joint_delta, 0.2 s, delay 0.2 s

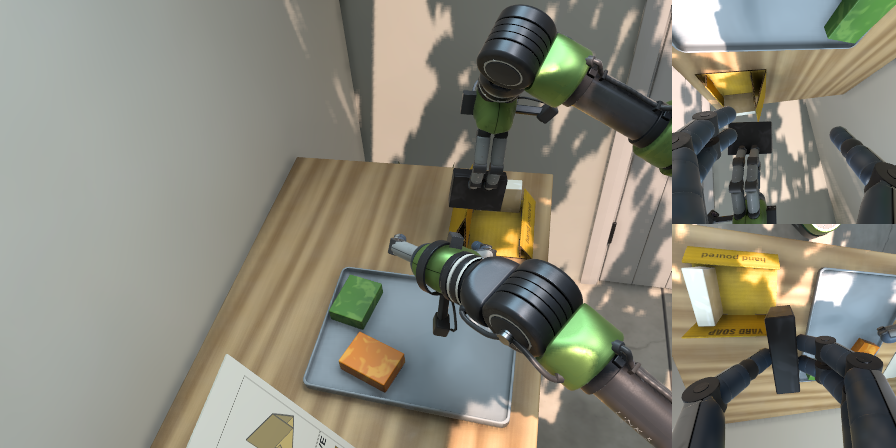R joints -26 31 89 -28 -102 -112, 620 12 173, 0 23 -97, -65 74 17, 19, tips 0 -18 144, 12 18 146, -12 18 146. L joints 3 -10 121 6 -38 -133, 577 162 165, 61 -52 -60, 76 59 26, 91, tips 0 54 146, 12 -54 147, -12 -54 147. Torso joints 685. Base. Camera 219 551 774, 59 -38 -71, -67 -73 -16

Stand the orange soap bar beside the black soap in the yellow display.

R468489467287511508486t500515494i500487495m500486495 L592601455546298291503t500502500i500499500m500499500 B500500500
